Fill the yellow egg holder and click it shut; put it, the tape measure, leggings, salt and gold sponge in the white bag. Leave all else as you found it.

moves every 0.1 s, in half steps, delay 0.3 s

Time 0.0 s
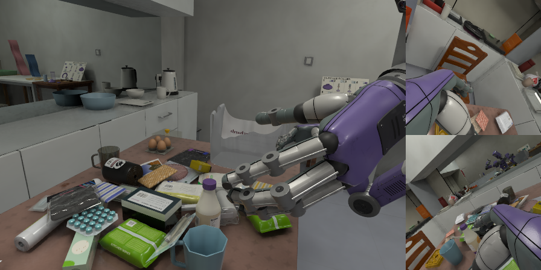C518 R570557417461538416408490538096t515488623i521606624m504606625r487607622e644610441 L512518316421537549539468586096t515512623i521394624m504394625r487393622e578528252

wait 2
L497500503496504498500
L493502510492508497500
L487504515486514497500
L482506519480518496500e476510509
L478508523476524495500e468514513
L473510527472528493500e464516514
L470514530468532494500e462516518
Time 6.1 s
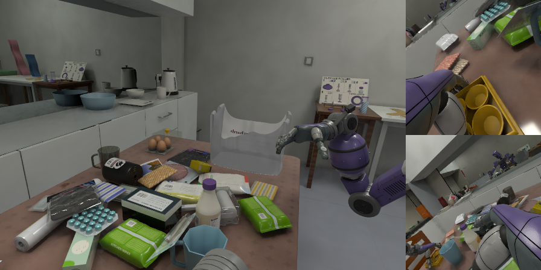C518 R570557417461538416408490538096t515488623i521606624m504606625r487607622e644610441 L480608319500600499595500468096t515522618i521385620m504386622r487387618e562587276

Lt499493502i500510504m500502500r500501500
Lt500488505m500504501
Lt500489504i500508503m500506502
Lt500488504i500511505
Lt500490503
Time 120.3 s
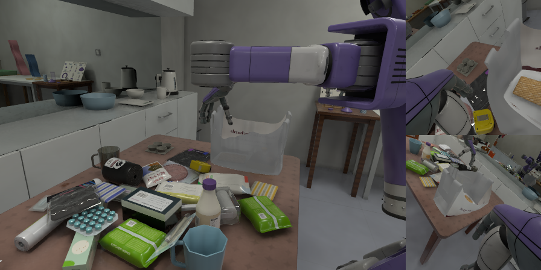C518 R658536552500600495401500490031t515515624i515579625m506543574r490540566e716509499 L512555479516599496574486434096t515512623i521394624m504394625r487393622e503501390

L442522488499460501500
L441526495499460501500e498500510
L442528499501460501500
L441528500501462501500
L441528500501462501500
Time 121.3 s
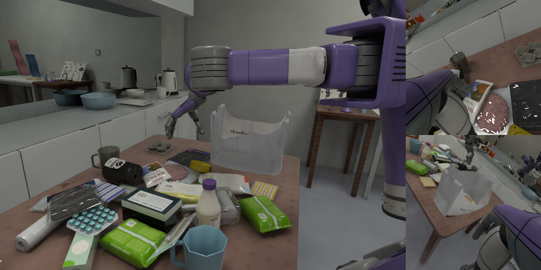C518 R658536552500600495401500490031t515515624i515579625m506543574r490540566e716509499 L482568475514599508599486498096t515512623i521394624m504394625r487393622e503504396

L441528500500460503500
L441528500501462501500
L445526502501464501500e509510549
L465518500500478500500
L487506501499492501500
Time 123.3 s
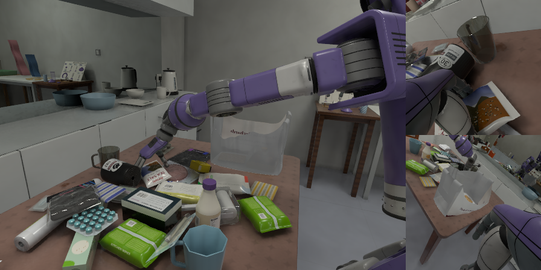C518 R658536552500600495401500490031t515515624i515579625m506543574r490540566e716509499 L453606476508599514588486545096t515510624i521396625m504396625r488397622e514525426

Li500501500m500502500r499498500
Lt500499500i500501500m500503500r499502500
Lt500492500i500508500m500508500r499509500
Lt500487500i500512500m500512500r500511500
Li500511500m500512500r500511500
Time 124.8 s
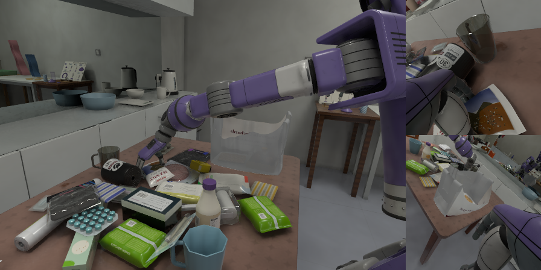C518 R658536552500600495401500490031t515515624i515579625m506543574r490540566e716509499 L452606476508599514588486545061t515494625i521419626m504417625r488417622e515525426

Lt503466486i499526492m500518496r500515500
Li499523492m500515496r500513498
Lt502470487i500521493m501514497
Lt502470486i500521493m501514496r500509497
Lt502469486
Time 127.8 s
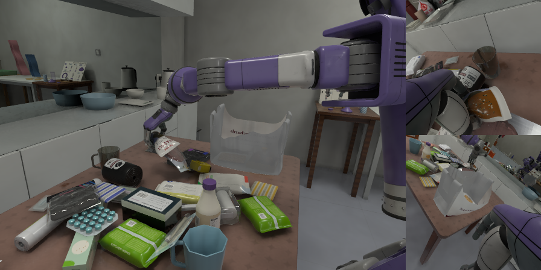C518 R658536552500600495401500490031t515515624i515579625m506543574r490540566e716509499 L457578479508599514588486545005t518463621i520443624m504443624r488436621e507510416

hold
hold
hold
hold
hold
hold
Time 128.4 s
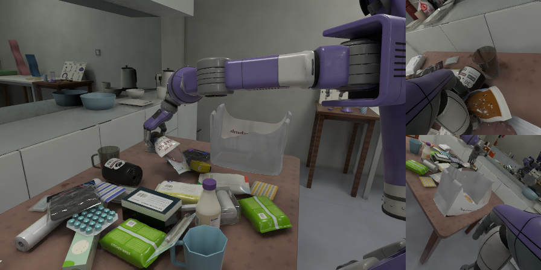C518 R658536552500600495401500490031t515515624i515579625m506543574r490540566e716509499 L457578479508599514588486545005t518463621i520443624m504443624r488436621e507510416

hold
hold
hold
hold
Lm500513494
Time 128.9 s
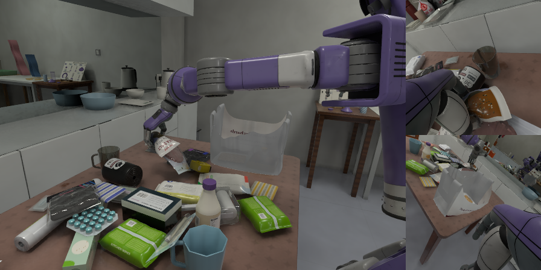C518 R658536552500600495401500490031t515515624i515579625m506543574r490540566e716509499 L457578479508599514588486545005t518463621i520443624m504443624r488436621e507510416

hold
hold
hold
Lr500505499
hold
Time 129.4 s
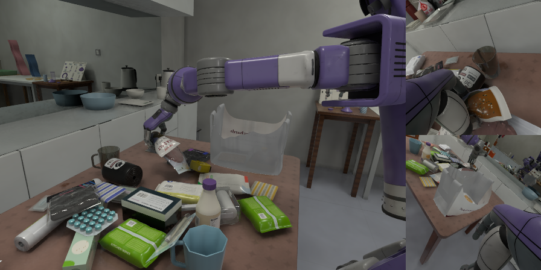C518 R658536552500600495401500490031t515515624i515579625m506543574r490540566e716509499 L457578479508599514588486545005t518463621i519442625m503443624r488436621e507510416

hold
Lr501506498
hold
hold
hold
Lt502468483
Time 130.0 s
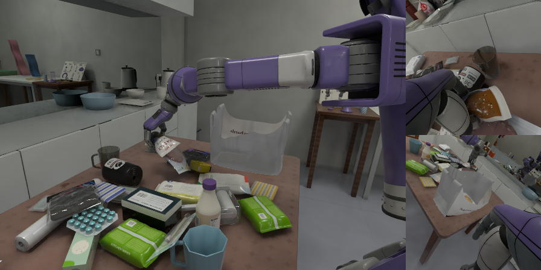C518 R658536552500600495401500490031t515515624i515579625m506543574r490540566e716509499 L457578479508599514588486545004t518462621i519442625m503444624r488438621e507510416

hold
Li500525489
hold
Lt502468483m502513494
Lt502467483
hold
Li499525488
hold
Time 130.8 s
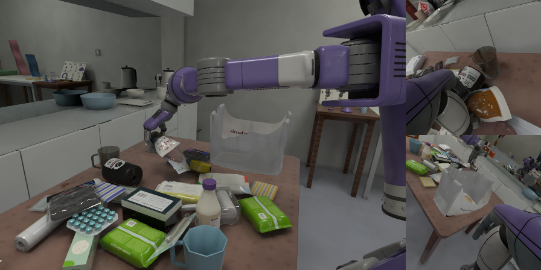C518 R658536552500600495401500490031t515515624i515579625m506543574r490540566e716509499 L457578479508599514588486545004t518462621i520442625m504444625r488438621e507510416

hold
hold
hold
hold
hold
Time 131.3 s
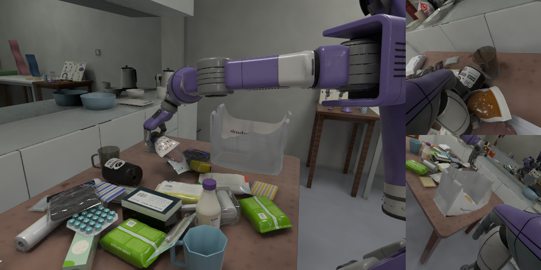C518 R658536552500600495401500490031t515515624i515579625m506543574r490540566e716509499 L457578479508599514588486545004t518462621i521442625m505444625r488438622e507510416

Lr500506498
hold
hold
hold
Lr500506498
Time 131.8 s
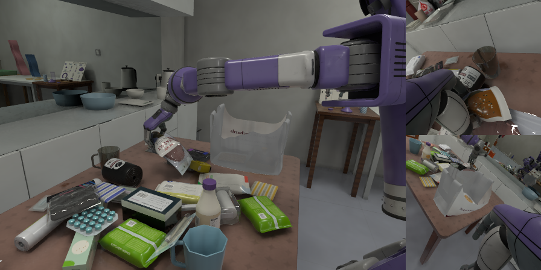C518 R658536552500600495401500490031t515515624i515579625m506543574r490540566e716509499 L457578479508599514588486545004t519461621i521442625m505444625r488438622e507510416

hold
hold
Lr501507498
hold
hold
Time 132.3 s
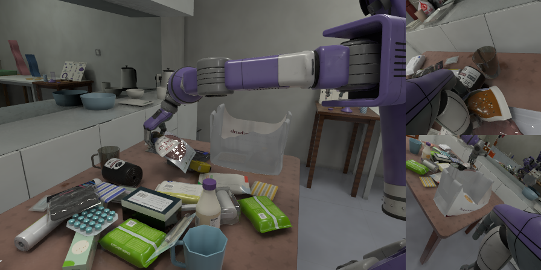C518 R658536552500600495401500490031t515515624i515579625m506543574r490540566e716509499 L457578479508599514588486545004t519461621i521442625m505444625r488438622e507510416

Lr500507497
hold
hold
hold
hold
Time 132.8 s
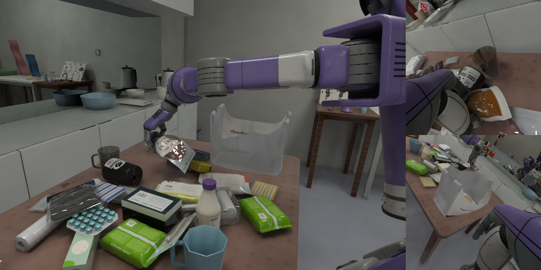C518 R658536552500600495401500490031t515515624i515579625m506543574r490540566e716509499 L457578479508599514588486545003t519461621i521442625m505444625r488439622e507510416

Lt501468483
hold
hold
hold
hold
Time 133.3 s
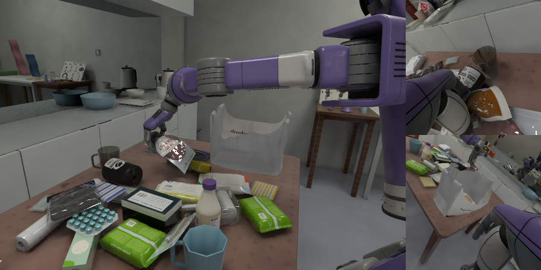C518 R658536552500600495401500490031t515515624i515579625m506543574r490540566e716509499 L457578479508599514588486545003t520461621i521442625m505444625r487439622e507510416

hold
hold
hold
hold
hold
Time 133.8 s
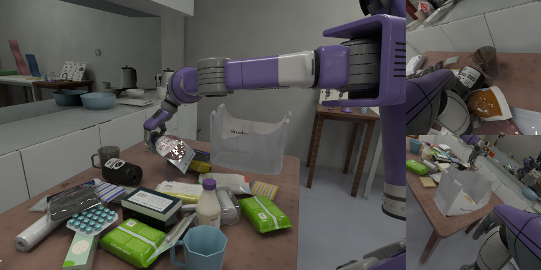C518 R658536552500600495401500490031t515515624i515579625m506543574r490540566e716509499 L457578479508599514588486545003t520461621i521442625m505444625r487439622e507510416

hold
hold
hold
hold
hold
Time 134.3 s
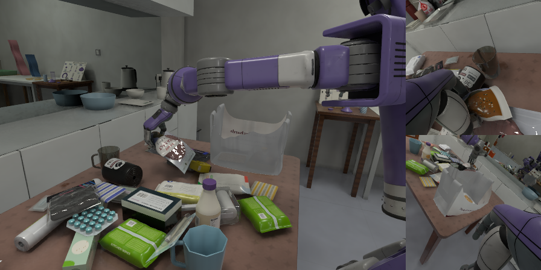C518 R658536552500600495401500490031t515515624i515579625m506543574r490540566e716509499 L457578479508599514588486545003t520461621i521442625m505444625r487439622e507510416

hold
hold
hold
hold
hold
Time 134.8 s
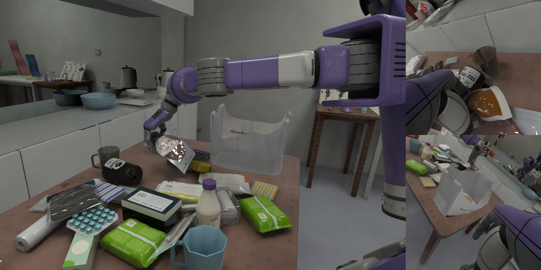C518 R658536552500600495401500490031t515515624i515579625m506543574r490540566e716509499 L457578479508599514588486545003t520461621i521442625m505444625r487439622e507510416

hold
hold
hold
hold
hold
hold
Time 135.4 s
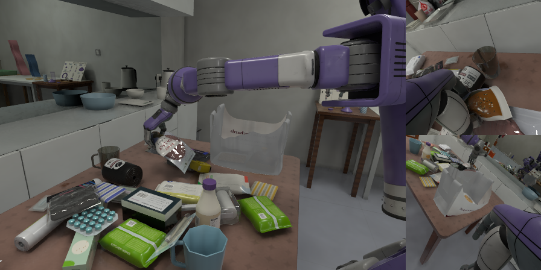C518 R658536552500600495401500490031t515515624i515579625m506543574r490540566e716509499 L457578479508599514588486545003t520461621i521442625m505444625r487439622e507510416

hold
hold
hold
hold
hold
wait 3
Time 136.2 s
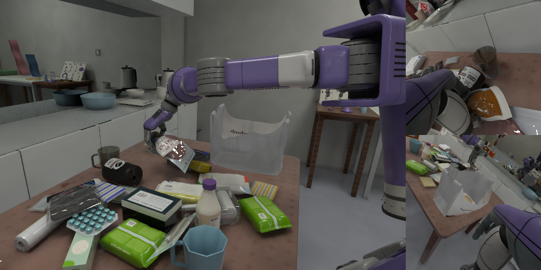C518 R658536552500600495401500490031t515515624i515579625m506543574r490540566e716509499 L457578479508599514588486545003t520461621i521442625m505444625r487439622e507510416

hold
hold
hold
hold
hold
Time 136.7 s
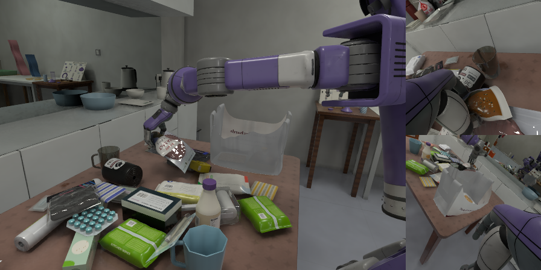C518 R658536552500600495401500490031t515515624i515579625m506543574r490540566e716509499 L457578479508599514588486545003t520461621i521442625m505444625r487439622e507510416

hold
hold
hold
hold
hold
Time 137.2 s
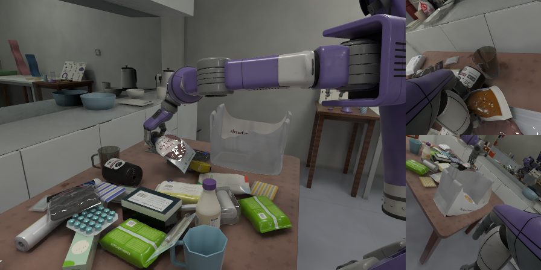C518 R658536552500600495401500490031t515515624i515579625m506543574r490540566e716509499 L457578479508599514588486545003t520461621i521442625m505444625r487439622e507510416

hold
hold
hold
hold
hold
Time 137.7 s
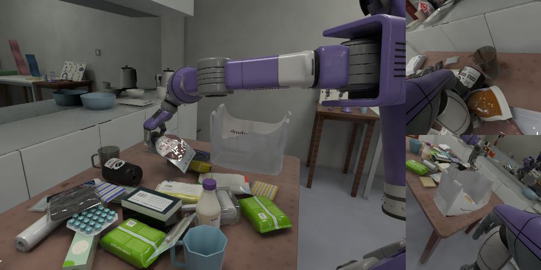C518 R658536552500600495401500490031t515515624i515579625m506543574r490540566e716509499 L457578479508599514588486545003t520461621i521442625m505444625r487439622e507510416

hold
hold
hold
hold
hold
hold
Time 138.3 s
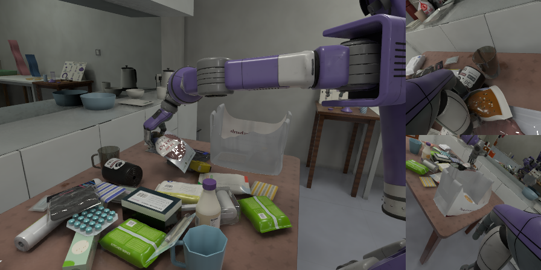C518 R658536552500600495401500490031t515515624i515579625m506543574r490540566e716509499 L457578479508599514588486545003t520461621i521442625m505444625r487439622e507510416

hold
hold
hold
hold
hold
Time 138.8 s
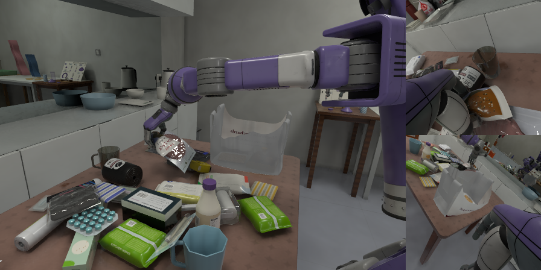C518 R658536552500600495401500490031t515515624i515579625m506543574r490540566e716509499 L457578479508599514588486545003t520461621i521442625m505444625r487439622e507510416

hold
hold
hold
hold
hold
hold
